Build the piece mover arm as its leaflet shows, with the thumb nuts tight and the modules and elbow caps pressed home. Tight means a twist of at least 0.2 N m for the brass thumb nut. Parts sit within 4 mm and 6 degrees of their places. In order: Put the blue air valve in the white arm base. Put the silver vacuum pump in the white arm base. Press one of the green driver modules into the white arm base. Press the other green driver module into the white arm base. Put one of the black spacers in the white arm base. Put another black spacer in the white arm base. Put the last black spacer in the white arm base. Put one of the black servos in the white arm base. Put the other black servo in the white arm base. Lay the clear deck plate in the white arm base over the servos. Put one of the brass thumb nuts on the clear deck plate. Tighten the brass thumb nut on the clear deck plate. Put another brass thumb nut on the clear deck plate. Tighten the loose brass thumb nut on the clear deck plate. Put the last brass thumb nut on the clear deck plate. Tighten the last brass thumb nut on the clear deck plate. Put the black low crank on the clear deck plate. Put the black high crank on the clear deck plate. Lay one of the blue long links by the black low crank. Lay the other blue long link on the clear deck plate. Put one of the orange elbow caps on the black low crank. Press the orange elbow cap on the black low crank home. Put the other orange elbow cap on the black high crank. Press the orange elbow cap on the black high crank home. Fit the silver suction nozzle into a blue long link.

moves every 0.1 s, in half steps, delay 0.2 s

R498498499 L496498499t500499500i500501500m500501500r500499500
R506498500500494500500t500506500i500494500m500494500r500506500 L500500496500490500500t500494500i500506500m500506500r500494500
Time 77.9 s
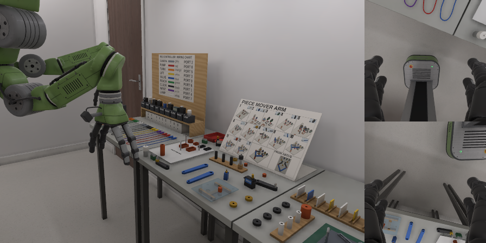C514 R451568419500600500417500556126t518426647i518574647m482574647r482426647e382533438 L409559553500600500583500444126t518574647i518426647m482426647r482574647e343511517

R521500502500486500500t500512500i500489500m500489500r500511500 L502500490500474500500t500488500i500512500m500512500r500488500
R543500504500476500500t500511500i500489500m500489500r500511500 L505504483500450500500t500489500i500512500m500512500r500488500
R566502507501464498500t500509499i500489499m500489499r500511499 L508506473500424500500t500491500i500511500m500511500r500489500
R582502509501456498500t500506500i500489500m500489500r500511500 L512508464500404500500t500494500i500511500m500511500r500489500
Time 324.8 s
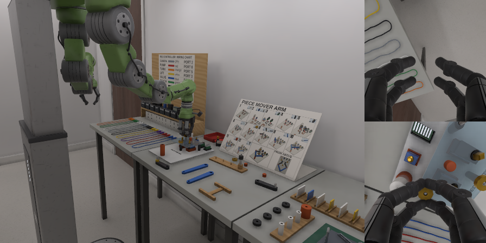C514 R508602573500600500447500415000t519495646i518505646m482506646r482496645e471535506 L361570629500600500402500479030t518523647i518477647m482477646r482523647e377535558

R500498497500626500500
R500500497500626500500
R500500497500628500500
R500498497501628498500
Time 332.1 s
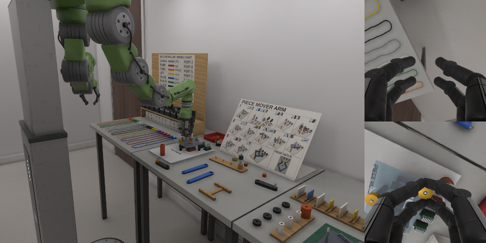C514 R508601573500600500542500591000t519495646i518505646m482506647r482496646e470539505 L361570629500600500402500479030t518523647i518477647m482477646r482523647e377535558

R500498497500374500500t500515492i500478488m500477487r500521488
R500498497500374500500t500517491i500476486m500475485r500523487
R500498497500374500500
R498500496500374500500
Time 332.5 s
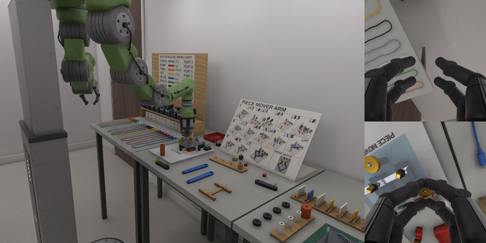C514 R508600573500600500468500595000t519495646i518505646m482506647r482496646e470538505 L361570629500600500402500479030t518523647i518477647m482477646r482523647e377535558

R500498497500372500500t500514493i500480489m500479489r500519490
R501498498500374500500t500506497i500490496m500489495r500509496
R500498497500374500500t500501499i500497499m500496498r500502499
R500498497500374500500i500497498
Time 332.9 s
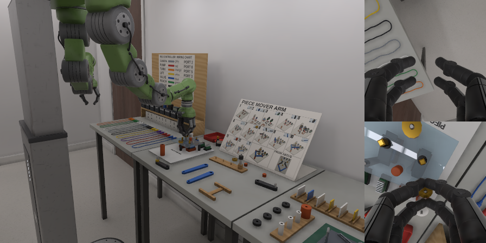C514 R508600573500600500406500534000t519495646i518505646m482506647r482496646e470537505 L361570629500600500402500479030t518523647i518477647m482477646r482523647e377535558

R498498496500374500500i500497498r500502498
R498498499500374500500m500496498
R498498499500372500500
R500498497501374498500
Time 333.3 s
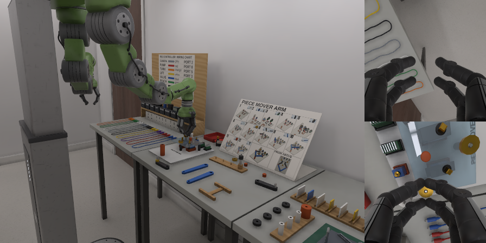C514 R508600573500600500415500448000t519493647i518506646m482507647r482494646e471535505 L361570629500600500402500479030t518523647i518477647m482477646r482523647e377535558

R500498497501374498500
R500500497500374500500
R500498497500374500500
R500498497500372500500
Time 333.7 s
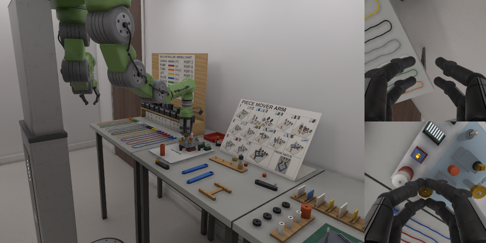C514 R508600573500600500488500401000t519493646i518506646m482506646r482493646e470534505 L361570629500600500402500479030t518523647i518477647m482477646r482523647e377535558

R500500497500374500500t500502498
R500498497500374500500
R500500497500382500500
R500506497500424500500
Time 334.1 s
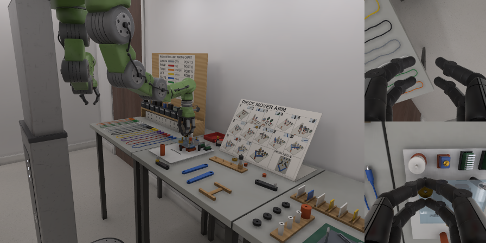C514 R508600573500600500570500429000t519493646i518506646m482506646r482493646e471532506 L361570629500600500402500479030t518523647i518477647m482477646r482523647e377535558

R500512497500478500500i500497499
R500510497500544500500
R500506497502596501500r500503499
R500502497502622501500t500506498i500493497m500492496r500507497
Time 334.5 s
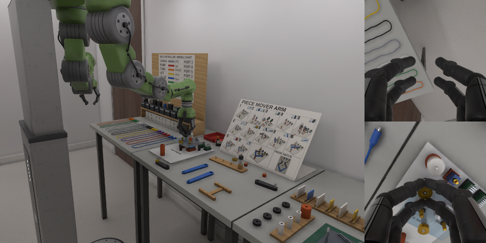C514 R508601573500600500597499475000t519493646i518506646m482506646r482494645e471531506 L361570629500600500402500479030t518523647i518477647m482477646r482523647e377535558

R500500497500626500500t500512495i500484492m500483491r500516492
R500498497500626500500t500517492i500477487m500476486r500523488
R500498497501626498500
R500498497501628498500m500476487
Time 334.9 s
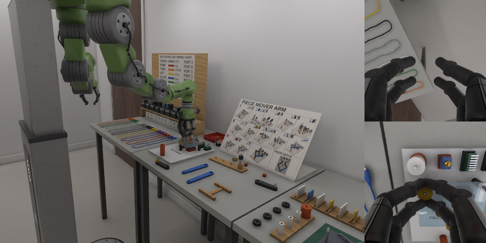C514 R508602573500600500553500415000t519494646i518505646m482506646r482495645e471533506 L361570629500600500402500479030t518523647i518477647m482477646r482523647e377535558

R500498497500628500500t499516492i500477487
R501498498500626500500r500522488
R501498498500626500500
R500498497500626500500t500517492m500475487
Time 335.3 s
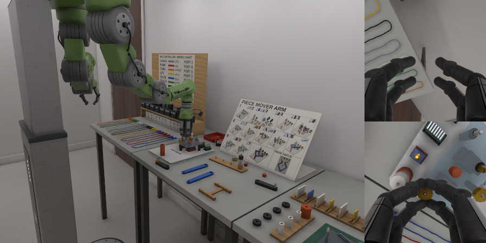C514 R508602573500600500467500406000t519495646i518505646m482506646r482496645e470535505 L360570629500600500402500479030t518523647i518477647m482477646r482523647e377535558

R500498497500626500500i500476487m500475486
R500498497500628500500
R500498497500628500500
R500498497500626500500
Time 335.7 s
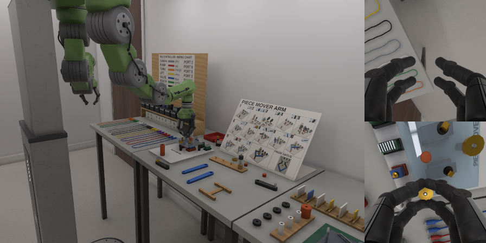C514 R508602573500600500406500467000t519495646i518505646m482506646r482496645e471536505 L361570629500600500402500479030t518523647i518477647m482477646r482523647e377535558

R500498497500626500500
R500498497500626500500
R500498497501626498500
R500498497501626498500
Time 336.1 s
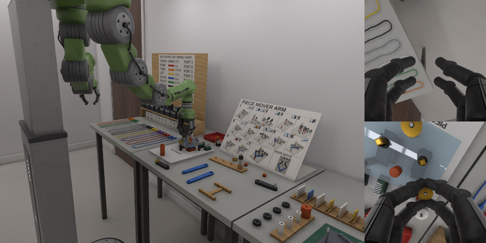C514 R508602573500600500416500554000t519495646i518505646m482506646r482496645e471537506 L361570629500600500402500479030t518523647i518477647m482477646r482523647e377535558

R500498497502626501500
R501498498502626501500
R501498498500618500500
R500498497500578500500m500475486
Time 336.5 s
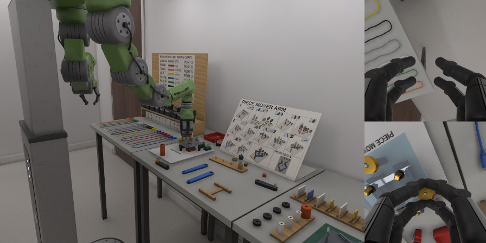C514 R508602573500600500489500599000t519495646i518505646m482506646r482496645e470538505 L361570629500600500402500479030t518523647i518477647m482477646r482523647e377535558

hold
R500498497501506498500t499514493i500479489m500478489r500519490
Rt499512494i500483491m500482491r500516492
Re502488504
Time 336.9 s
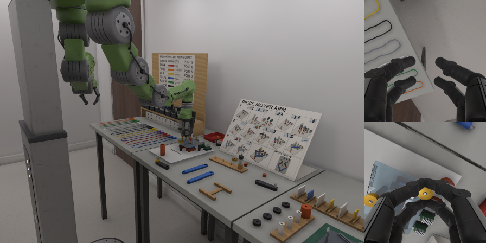C514 R508602573500600500544500590000t519495646i518505646m482506646r482496645e471539505 L361570629500600500402500479030t518523647i518477647m482477646r482523647e377535558

Rt500512494
hold
hold
R500490497
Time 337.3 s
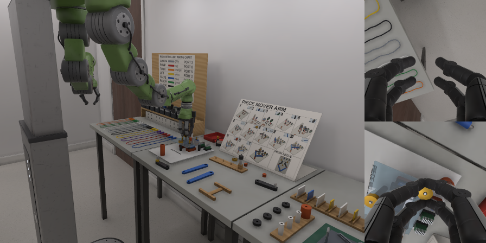C514 R508602573501600500544500590000t519495646i518505646m482506647r482495646e470538505 L361570629500600500402500479030t518523647i518477647m482477646r482523647e377535558

R500484497500492500500
R501486498500450500500t500513493i500481490m500480490r500517491
R500494497500404500500t500509495i500486493m500485493r500513494
R498498496499380502500t500511495i500484492m500483492r500515493
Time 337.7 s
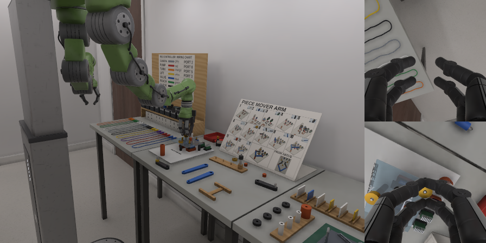C514 R508600573501600500539500592000t519495646i518505646m482506647r482495646e470538505 L361570629500600500402500479030t518523647i518477647m482477646r482523647e377535558

R500500497499376502500t500513494i500481490m500480490r500517491
R500498497500374500500t500515492i500479488m500478488r500520489
R500498497500374500500t500516492i500477487m500476487r500522488
R500498497500374500500t499517491i500476486m500475486r500523487
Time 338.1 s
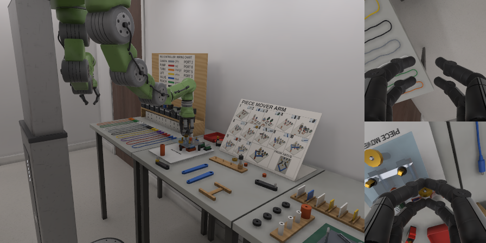C514 R508600573500600500458500591000t519495646i518505646m482506647r482495646e471537506 L361570629500600500402500479030t518523647i518477647m482477646r482523647e377535558

R500498497500374500500t499514493i500480489m500479489r500519490
R498500496500374500500t500506497i500490495m500490495r500509496
R500498497500374500500t500501499i500497499m500496498r500502499
R498498499500372500500i500497498
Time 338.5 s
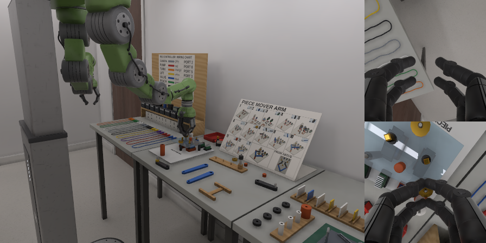C514 R508600573500600500403500524000t518495646i518505646m482506647r482495646e471536505 L361570629500600500402500479030t518523647i518477647m482477646r482523647e377535558

R500498497500374500500m500496497
R500498497500374500500t500502498r500503498
R500500497500374500500m500496498
R500498497500374500500
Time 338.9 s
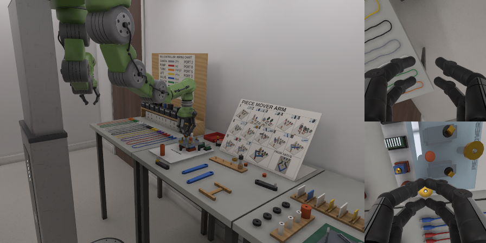C514 R508600573500600500421500438000t519493646i518506646m482507646r482494646e471534506 L361570629500600500402500479030t518523647i518477647m482477646r482523647e377535558

R500498497500374500500
R500498497500374500500
R500498497502374501500i500497499m500496498
R500498497502374501500
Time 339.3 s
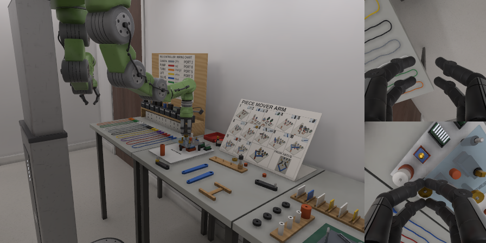C514 R508600573500600499499499400000t519493646i518506646m482507646r482494646e471532506 L361570629500600500402500479030t518523647i518477647m482477646r482523647e377535558

R500500497500374500500
R500498497500374500500
R500500497500382500500
R500506497500424500500
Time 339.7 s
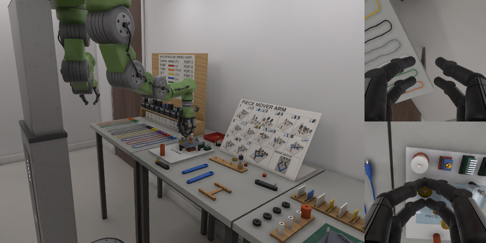C514 R508600573500600500578500437000t519493646i518506646m482507646r482494646e471530506 L361570629500600500402500479030t518523647i518477647m482477646r482523647e377535558

R500512497500476500500
R500510497500544500500
R500504497503596500500t500505498i500493497m500493497r500506497
R500502497503624500500t500511495i500485492m500484492r500514493
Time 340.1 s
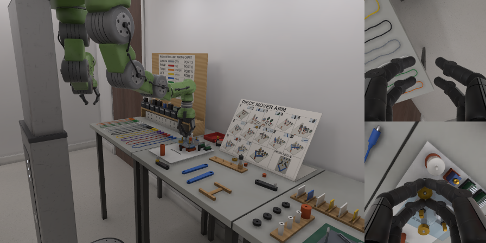C514 R508602573500600499596500473000t519493646i518506646m482507646r482494645e471529506 L361570629500600500402500479030t518523647i518477647m482477646r482523647e377535558

R500500497500628500500t500517492i500477487m500475487r500522488
R500498497500628500500m500476487r500522488
R500498497500626500500t500517492
R501498498500626500500i500477487m500477487
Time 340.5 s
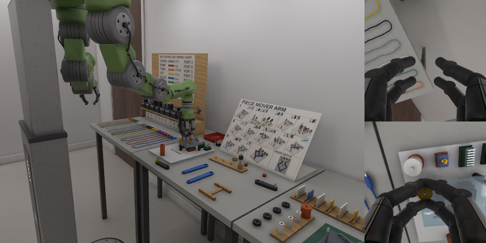C514 R508602573500600500544500410000t519494646i518505645m482504645r482497644e471532506 L361570629500600500402500479030t518523647i518477647m482477646r482523647e377535558

R501498498500626500500
R500498497501626498500m500476487r500520489
R500500497501626498500
R500500497500626500500
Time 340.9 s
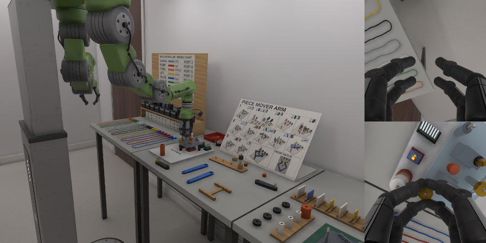C514 R508602573500600500457500410000t519495646i518505646m482505646r482498644e471534506 L360570629500600500402500479030t518523647i518477647m482477646r482523647e377535558

R500500497500626500500
R500500497500626500500
R500498497500626500500
R500498497500626500500
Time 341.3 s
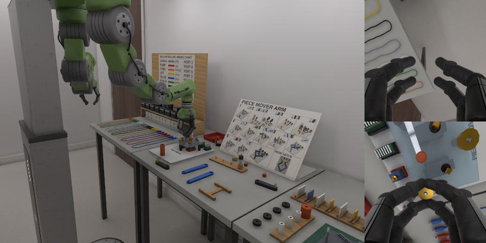C514 R508602573501600500403501477000t519495646i518505646m482506647r482498644e470536505 L361570629500600500402500479030t518523647i518477647m482477646r482523647e377535558

R500500497500626500500
R500500497502626501500
R500498497502628501500
R498498499500626500500
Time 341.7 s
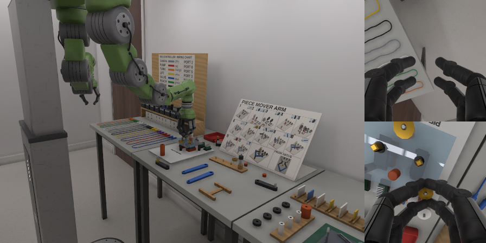C514 R508602573500600500422501562000t519495646i518505646m482507648r482498644e470537505 L361570629500600500402500479030t518523647i518477647m482477646r482523647e377535558

R498500499500626500500m500473484
R501498498500626500500
R501498498500620500500m500475485r500519490
R500498497501578498500m500475485
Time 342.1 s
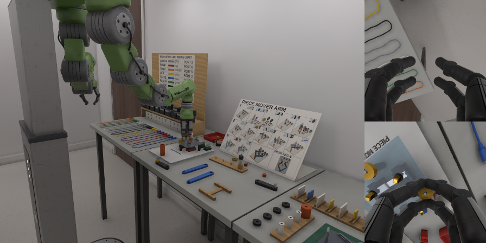C514 R508602573500600500500500600000t519495646i518505645m482505647r482499644e470538505 L361570629500600500402500479030t518523647i518477647m482477646r482523647e377535558

hold
Rt499514493i500480490m500478487r500516492
R501500498500500500500t499512494i500483492m500482490r500512494
hold
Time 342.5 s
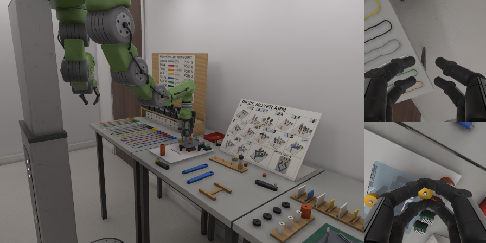C514 R508602573501600500544500590000t519495646i518505645m482506647r482499644e470539505 L361570629500600500402500479030t518523647i518477647m482477646r482523647e377535558

Rt500513494i500482491m500480489r500513493
R500498497t500516492i500478488m500477487r500517491
R500492497t500517491i500476486m500475485r500519489
R500486497502492501500
R501486498502450501500t500512494i500483492m500481490r500512494
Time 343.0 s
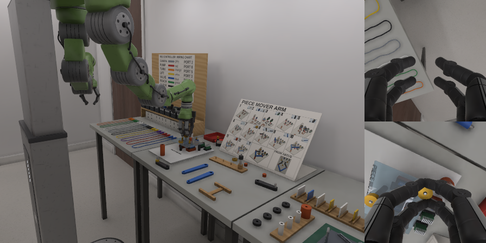C514 R508602573501600500544500590000t519494646i518505646m482506647r482499644e470538505 L360570629500600500402500479030t518523647i518477647m482477646r482523647e377535558

R500494497500404500500t500509496i500487494m500484492r500509496
R500498497498380499500t500511495i500484492m500481490r500511495
R500498497500376500500t500513494i500481490m500478488r500514493
R500498497500374500500t500515493i500479489m500476487r500517492
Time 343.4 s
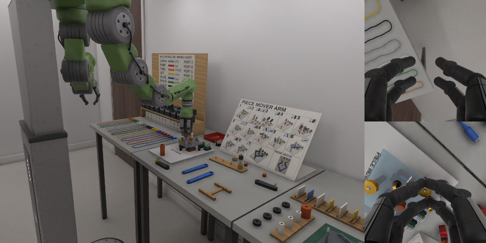C514 R508600573500600500512500599000t519495646i518505646m482508648r482498644e470538505 L361570629500600500402500479030t518523647i518477647m482477646r482523647e377535558

R500500497500374500500t500516491i500477487m500474485r500519490
R500498497500374500500t500517491i500476486m500473484r500520489
R500498497500374500500t500514493i500480489m500477487r500515492
R498498496500372500500t500506496i500490495m500487493r500505497
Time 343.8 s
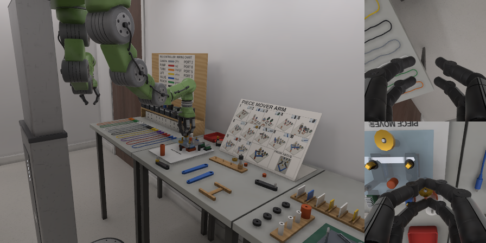C514 R508600573500600500430500571000t519495646i518505646m482508648r482498644e470537505 L361570629500600500402500479030t518523647i518477647m482477646r482523647e377535558

R497498498500374500500t500501498i500497498m500494496r500499500
R498498499500374500500r500499500
R500500497500374500500t500502499m500494497
R500498497500374500500m500495498
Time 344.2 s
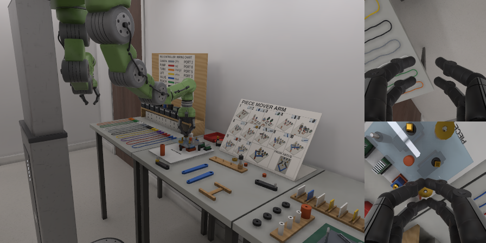C514 R508600573500600500401500490000t519494646i518505646m482508648r482497644e471536505 L361570629500600500402500479030t518523647i518477647m482477646r482523647e377535558

R500498497500374500500i500497499r500502499
R500498497501372498500
R500498497501374498500
R500500497500374500500r500502499
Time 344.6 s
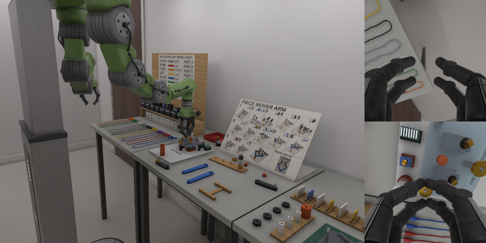C514 R508600573500600500446500416000t519493646i518506646m482507647r482495645e471534506 L361570629500600500402500479030t518523647i518477647m482477646r482523647e377535558

R500498497500374500500
R500498497500374500500
R500498497500374500500
R500498497500374500500
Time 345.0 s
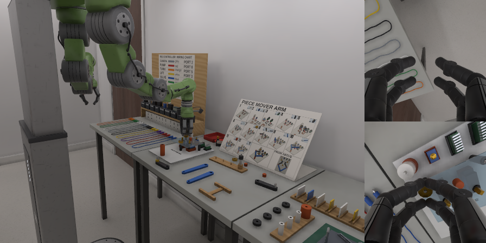C514 R508600573500600500533500405000t519493646i518506646m482507647r482494645e471532506 L361570629500600500402500479030t518523647i518477647m482477646r482523647e377535558

R500500497500382500500
R500506497500424500500
R500512497500478500500
R500510497500544500500
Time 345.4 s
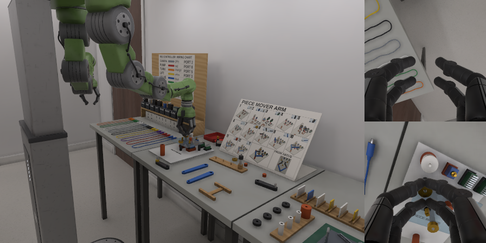C514 R508600573500600500594500465000t519493646i518506646m482507647r482494645e471530506 L361570629500600500402500479030t518523647i518477647m482477646r482523647e377535558

R500502497502596501500t500505498i500493497m500492497r500506498
R500500497502622501500t500511495i500485493m500483492r500514494
R500500497500628500500t500517491i500476487m500475486r500522488
R500500497500626500500i500477487
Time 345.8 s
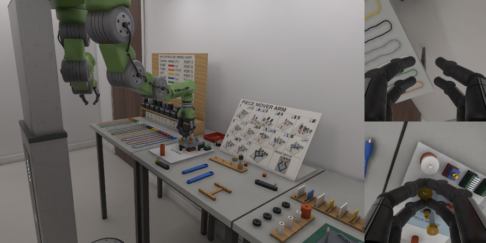C514 R508602573500600500585500447000t519493646i518506646m482507647r482495645e471531506 L361570629500600500402500479030t518523647i518477647m482477646r482523647e377535558

R500500497501626498500
R500498497501626498500m500475486r500521489
R500498497500626500500
R501498498500626500500t499517492i500477487r500522489
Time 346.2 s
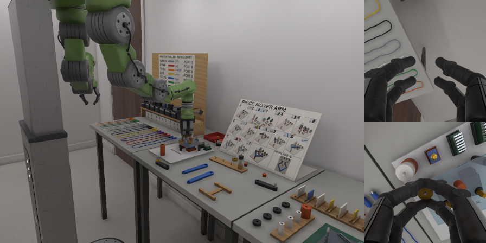C514 R508602573500600500511500401000t519494646i518504645m482506646r482496644e471534505 L361570629500600500402500479030t518523647i518477647m482477646r482523647e377535558

R501500498500628500500
R500500497500626500500
R500498497500626500500t500517491m500474485
R500500497500626500500r500521488
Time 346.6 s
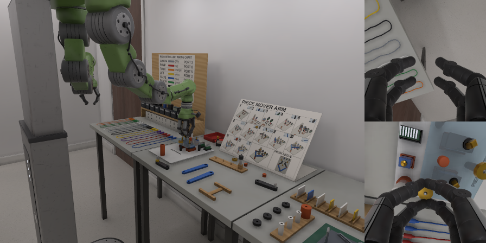C514 R508602573500600500429500429000t519495646i518505646m482507647r482497645e470535505 L361570629500600500402500479030t518523647i518477647m482477646r482523647e377535558

R500500497500628500500
R500500497500626500500
R500498497500626500500
R500498497500626500500
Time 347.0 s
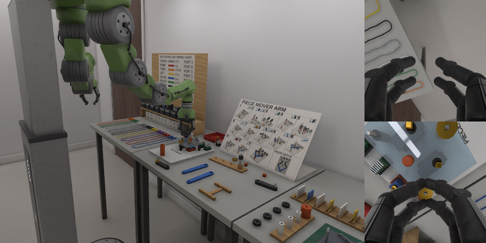C514 R508602573500600500401500511000t519495646i518505646m482507647r482497645e470537505 L361570629500600500402500479030t518523647i518477647m482477646r482523647e377535558

R500500497500626500500
R500500497501628498500
R500498497501626498500
R501498498502626501500
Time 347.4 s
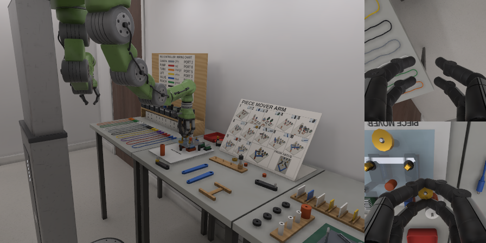C514 R508602573500600500447500585000t519495646i518505646m482507647r482497645e471538506 L361570629500600500402500479030t518523647i518477647m482477646r482523647e377535558

R500500497502618501500
R500500497500576500500
R500502497500532500500m500475486
hold
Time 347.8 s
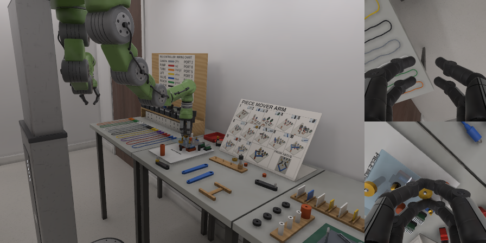C514 R508602573500600500531500595000t519495646i518503645m482506646r482499644e471538505 L360570629500600500402500479030t518523647i518477647m482477646r482523647e377535558

hold
R498484496
R498466496500494500500r500519490
R500444497501478498500t500509494i500487492m500483490r500510494
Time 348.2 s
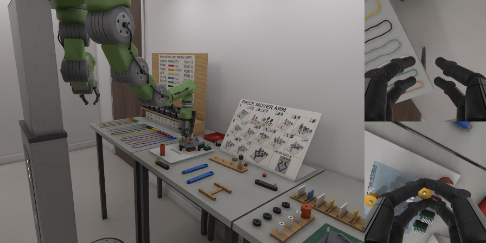C514 R508602573500600500545500589000t519494646i518504645m482508648r482499644e471538506 L361570629500600500402500479030t518523647i518477647m482477646r482523647e378535558

R497436498500458497500t500494499i500505499m500501497r500492500
R496454499498428496500t500484500i500518501m500514499r500480502
R494484498498404493500t500484501i500519502m500516500r500480503
R494504498498392493500m500514501r500485502
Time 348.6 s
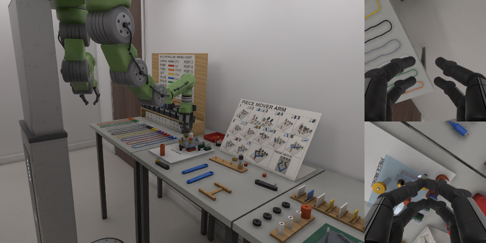C514 R508592573501600501531499595000t519493646i518504645m482508647r482497644e470538505 L361570629500600500402500479030t518523647i518477647m482477646r482523647e377535558

R494508498500388493500
R497508498502388494500
R495508496504388495500
R495508496505388496500
